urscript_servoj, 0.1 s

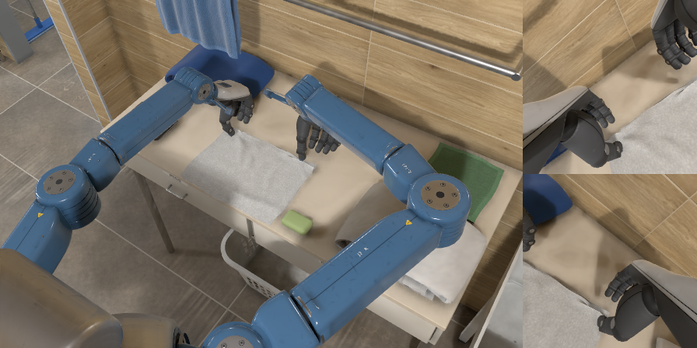R joints 101 68 -103 96 73 -80 75, 737 -533 938, -18 20 -96, 68 -68 -27, 45, tips 21 33 176, 30 100 178, 6 99 178, -18 100 172, -39 103 155. L joints 88 -19 -88 30 84 -52 4, 893 -341 933, 0 0 -100, -70 71 0, 45, tips 22 -33 176, 30 -99 178, 6 -100 178, -18 -100 172, -39 -103 155. Torso joints 307. Camera -199 -312 2051, 62 -5 -79, -16 -98 -7
servoj([1.7587, 1.1890, -1.7944, 1.6782, 1.2701, -1.3937, 1.3130]) # right
rq_move(170) # right
set_thumb([0.021, 0.033, 0.176]) # right
set_index([0.030, 0.100, 0.178]) # right
set_middle([0.006, 0.099, 0.178]) # right
set_ring([-0.018, 0.100, 0.172]) # right
set_little([-0.039, 0.103, 0.155]) # right
servoj([1.5311, -0.3329, -1.5289, 0.5151, 1.4587, -0.9150, 0.0722]) # left
rq_move(171) # left
set_thumb([0.022, -0.033, 0.176]) # left
set_index([0.030, -0.099, 0.178]) # left
set_middle([0.006, -0.100, 0.178]) # left
set_ring([-0.018, -0.100, 0.172]) # left
set_little([-0.039, -0.103, 0.155]) # left
set_torso([0.307])

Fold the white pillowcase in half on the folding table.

servoj([1.7802, 1.2184, -1.7968, 1.7920, 1.1251, -1.4090, 1.4077]) # right
set_index([0.029, 0.101, 0.178]) # right
set_middle([0.006, 0.100, 0.178]) # right
servoj([1.5522, -0.3030, -1.5210, 0.5743, 1.4504, -0.9376, 0.1054]) # left
set_thumb([0.022, -0.034, 0.176]) # left
set_index([0.029, -0.100, 0.177]) # left
set_ring([-0.017, -0.100, 0.172]) # left
